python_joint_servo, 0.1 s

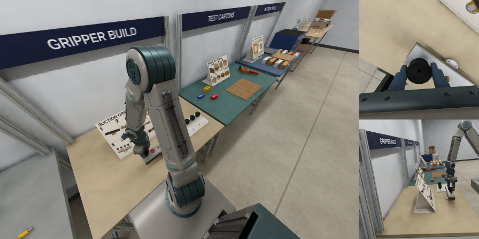R joints 20 25 24 139 -29 21 -10, 385 14 156, -1 0 -100, 64 -76 0, 46. Torso joints 615. Base. Camera -17 96 826, 51 -46 -73, -67 -74 0
arm.servo_j([0.341, 0.433, 0.426, 2.429, -0.505, 0.361, -0.172])
arm.gripper.move(0.046)
torso.move(0.615)
base.move(0.000, 0.000, 0.000)

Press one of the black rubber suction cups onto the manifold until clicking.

arm.servo_j([0.332, 0.442, 0.412, 2.429, -0.515, 0.350, -0.165])
arm.gripper.move(0.036)
